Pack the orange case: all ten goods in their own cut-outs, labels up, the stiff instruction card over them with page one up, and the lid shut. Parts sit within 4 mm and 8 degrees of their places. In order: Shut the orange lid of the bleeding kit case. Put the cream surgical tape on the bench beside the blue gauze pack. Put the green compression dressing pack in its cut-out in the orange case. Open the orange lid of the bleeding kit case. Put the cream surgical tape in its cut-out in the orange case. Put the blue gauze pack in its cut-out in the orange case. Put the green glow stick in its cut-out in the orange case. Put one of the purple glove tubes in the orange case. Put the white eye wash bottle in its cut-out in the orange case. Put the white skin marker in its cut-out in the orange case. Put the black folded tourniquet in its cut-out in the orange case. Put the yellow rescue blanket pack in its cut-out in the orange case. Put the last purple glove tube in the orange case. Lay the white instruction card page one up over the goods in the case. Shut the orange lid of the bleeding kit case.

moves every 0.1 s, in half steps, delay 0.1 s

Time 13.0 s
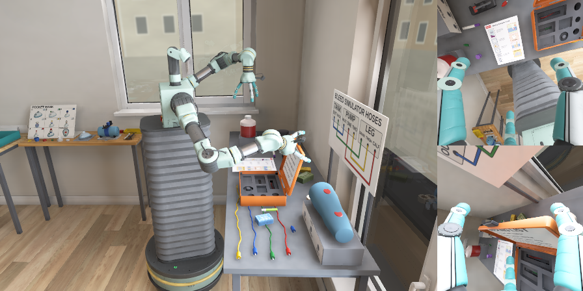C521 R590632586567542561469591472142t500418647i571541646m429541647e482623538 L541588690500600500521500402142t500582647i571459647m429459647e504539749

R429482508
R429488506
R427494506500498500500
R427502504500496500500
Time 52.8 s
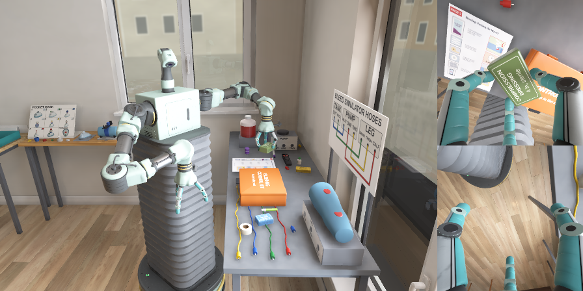C521 R466666533500600500567500425142t500418647i571541646m429541647e411616490 L561655673500600500583500444066t500547647i532480646m467479646e526582733

B488511549
B491509536
B495505521
B498502510
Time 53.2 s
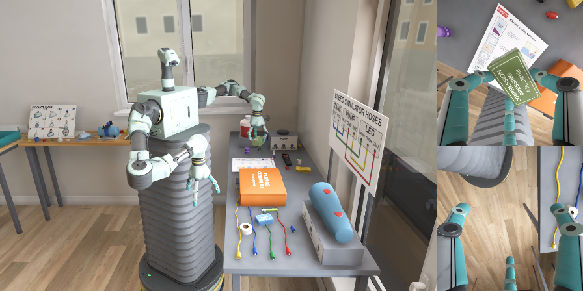C521 R475666543500600500574500433142t500418647i571541646m429541647e425616494 L554655692500600500588500453066t500547647i532480646m467479646e512582748

B499504512
B497508525
B495513541
Li501507499 B494517554
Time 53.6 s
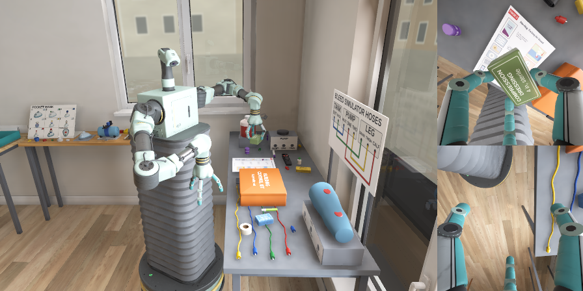C521 R482667548500600500579501439142t500418647i571541646m429541647e435616497 L550654703500600501592501460066t500547647i532480646m467479646e504582756

B493521564
B491523571
B490524575
B491523576
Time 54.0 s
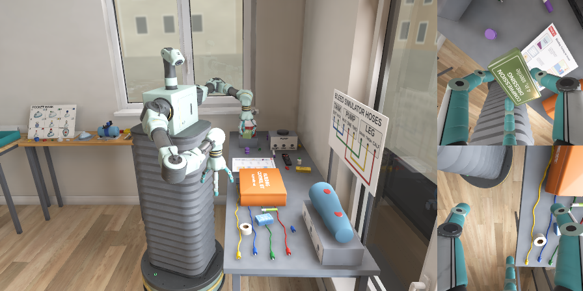C521 R498666571500600500590500455142t500418647i571541646m429541647e463616511 L534655737500600500598500479066t500547647i533480646m468479646e479582779

B492522573
B492521566
B493518556
B495514545
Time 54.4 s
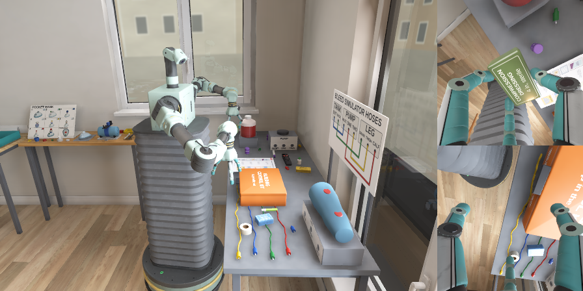C521 R509666595500600499596500473142t500418647i571541646m429541647e486616529 L513655764500600500600500498066t500547647i533480646m468479646e451582795

B497510532
B498505516
hold
hold
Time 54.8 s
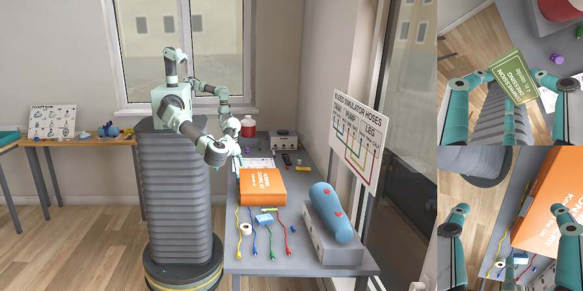C521 R512666603500600499598500479142t500418647i571541646m429541647e493616535 L505655772500600500600500504066t500547647i533480646m468479646e442582798

hold
hold
hold
R500500500510510501500 L498498502
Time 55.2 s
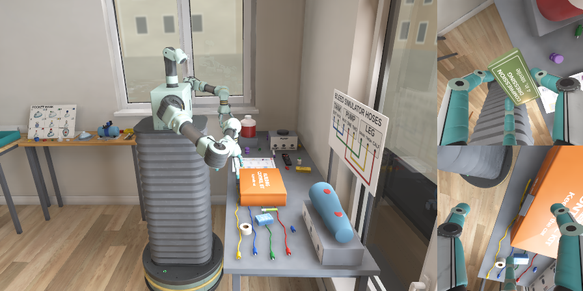C521 R512666602500600500598500479142t500418647i571541646m429541647e493616535 L506654771500600500600500504066t500547647i533480646m468479646e442582798

R504504498520520502500 L498496498
R509508495530528505500
R509510495534532504500
R510512497536534504500
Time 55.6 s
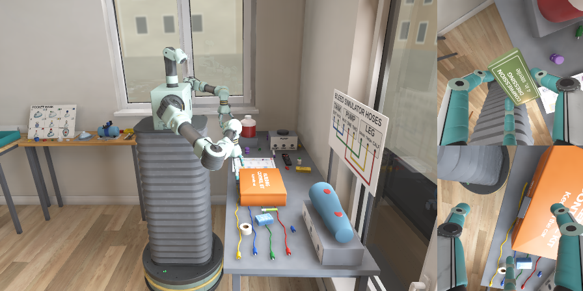C521 R513667602498599511595505469142t500418647i571541646m429541647e485621531 L506655771500600500600500504066t500547647i533480646m468479646e442582798

R508512499536534504500 Li501505500
R508512501536534504500
R508512499536534504500
R508512499536534504500
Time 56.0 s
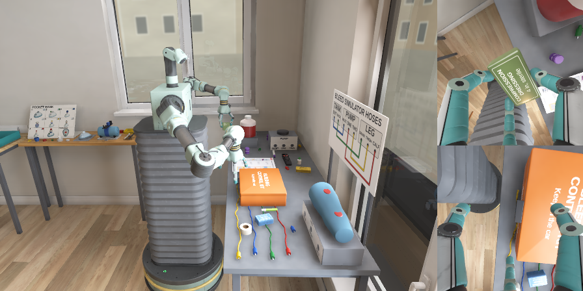C521 R515670603500594533586517451142t500418647i571541646m429541647e474626527 L506654771500600500600500504067t500547647i533480646m468479646e442582798

R508512497536534504500e431536490
R508512499536534504500e432538494
R508512499536534504500e432538498
R508512499536534504500
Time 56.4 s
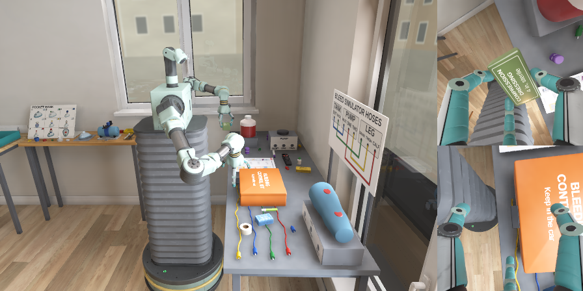C521 R516672604505587549576529442142t500418647i571541646m429541647e463632526 L506654771500600500600500504067t500547647i533480646m468479646e442583798

R510512499536534506500
R510512499538534504500
R510512501538534504500
R510514501536534504500
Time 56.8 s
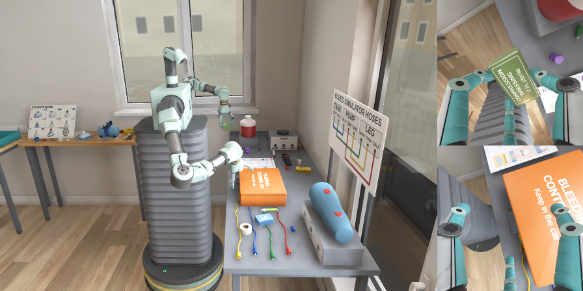C521 R519673604513575565562544436142t500418647i571541646m429541647e452638526 L506654771500600500600500504067t500547647i533480646m468479646e442582798

R510514501536534504500
R508514501536534504500
R506512501536534506500
R506512501536534506500
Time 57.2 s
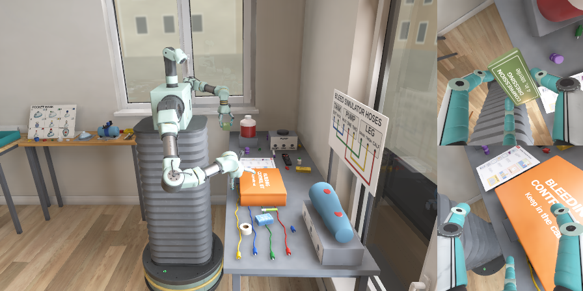C521 R521676605525561575548559436142t500418647i571541646m429541647e442644530 L506654771500600500600500504067t500547647i533480646m468479646e442583798

R510514501534534504500e446550548
R523514507532530504500
R539514510526526503500
R549510513518518502500
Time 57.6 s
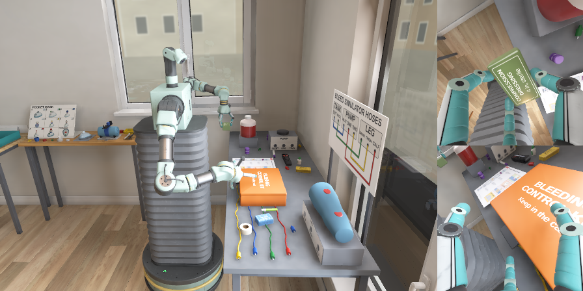C521 R524678606538547580535573441142t500418647i571541646m429541647e435652538 L506654771500600500600500504067t500547647i533480646m468479646e442582798

R549506512510510501500
R536494506506506503500
R518480498505506507500
R507468495505506509500
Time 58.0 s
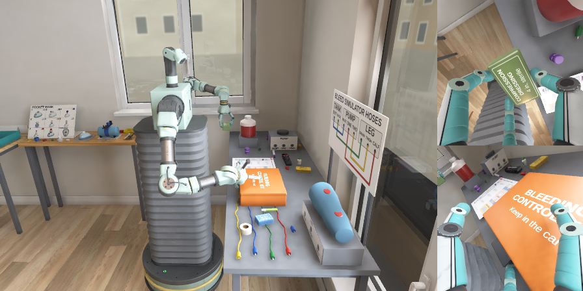C521 R532678608542542580530577444142t500418647i571541646m429541647e439655542 L506655771500600500600500504067t500547647i533480646m468479646e442583798

R501458490505508509500
R505446492505510509500
R507438493505512509500
R515430494505514509500m500499500e517492492
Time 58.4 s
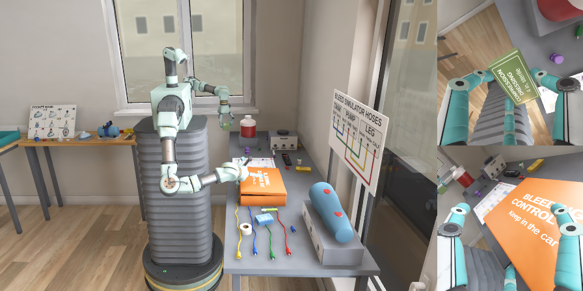C521 R533670606544542579522580445142t500418647i571541646m429542647e440653539 L506654771500600500600500504067t500547647i533480646m468479646e442582798

R521424492507516509500e525492495
R529416489509518513500m500498500e535492496
R536412486510520515500
R544410483512522517500m501497501
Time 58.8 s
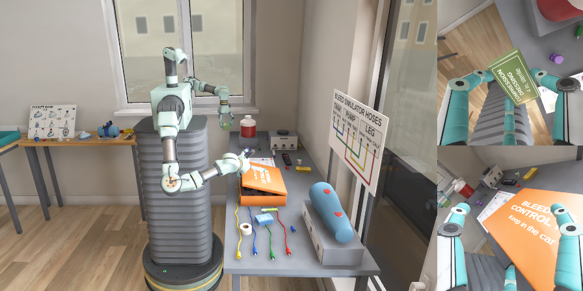C521 R537659605548542577513583446142t500418647i571541646m428542646e445651538 L506654771500600500600500504067t500547647i533480646m468479646e442582798

R549412479512524517500
R555416476514526518500
R557420474514526518500m501497501
R562426471514524516500
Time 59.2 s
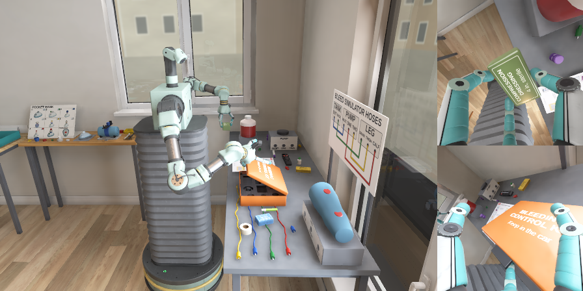C521 R546645602554543573497587451142t500418647i571541646m429541646e455648537 L506654771500600500600500504067t500547647i533480646m468479646e442582798

R564430467512524515500
R568436463513522513500
R571440462513522513500e570476506
R575446460511522511500e569476510
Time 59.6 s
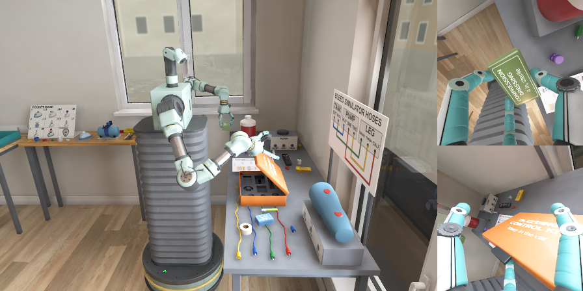C521 R557634596560542568483590459142t500418647i571541646m428540647e466644537 L506654771500600500600500504067t500547647i533480646m468479646e442582798

R579452462509520509500m502500501
R584458465507518507500
R588462468504514502500
R590468472502510500500
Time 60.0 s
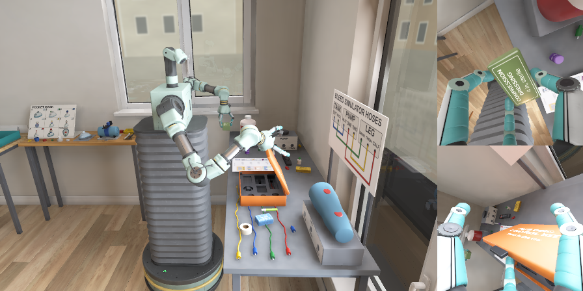C521 R571627590564542564474590466142t500418647i571541646m429540647e477639539 L506654771500600500600500504067t500547647i533480646m468479646e442582798

R591472476m501500500
R589480482498504500500m500501500
R586486487e571466534
R580492491
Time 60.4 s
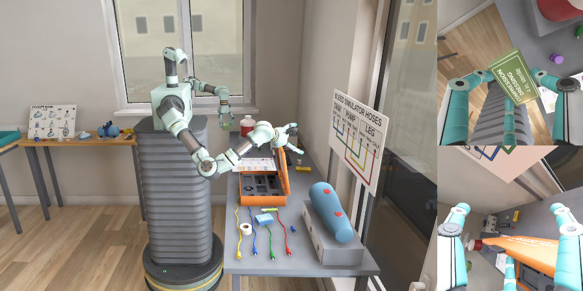C521 R589622587566543561472590467142t500418647i571541646m429541647e489632542 L506654771500600500600500504067t500547647i533480646m468479646e442582798

R571496494500502498500
R561498495
R553500496
R543500497
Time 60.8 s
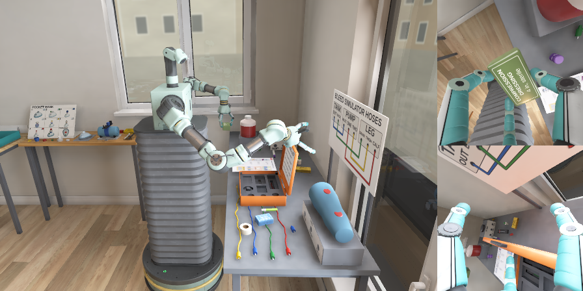C521 R600622586567542561473591467142t500418647i571541646m429541647e497628548 L506655771500600500600500504067t500547647i533480646m468479646e442582798

R533500494
R516498484
R497496470
R481492454
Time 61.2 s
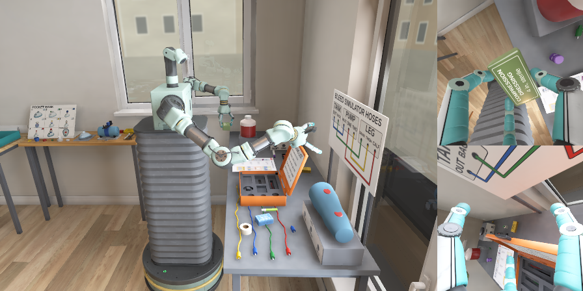C521 R605623585567542561473590467142t500418647i571541646m429541647e500626549 L506655771500600500600500504067t500547647i533480646m468479646e442582798

R472488443
R471482436
R473476437
R474476441
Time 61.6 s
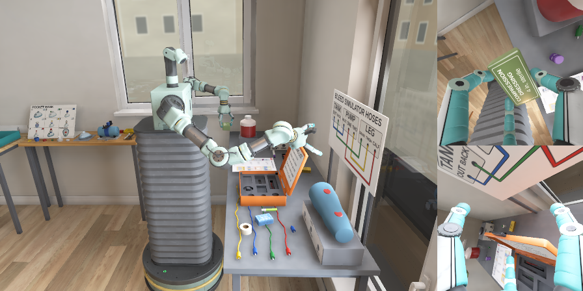C521 R601621574567542561473590467142t500418647i571541646m429541647e496624543 L506654771500600500600500504067t500547647i533480646m468479646e442582798

R479476449 Lt500489498i499505500
R486484464
Re502494498
R495496493
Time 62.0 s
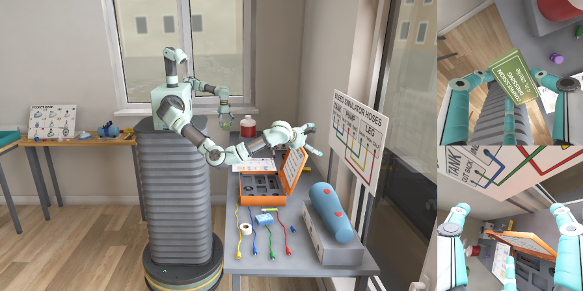C521 R598618568567542561473591467142t500418647i571541646m429541647e494621539 L506654771500600500600500504066t500547647i532480646m468479646e442582798

hold
hold
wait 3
R496498496
hold
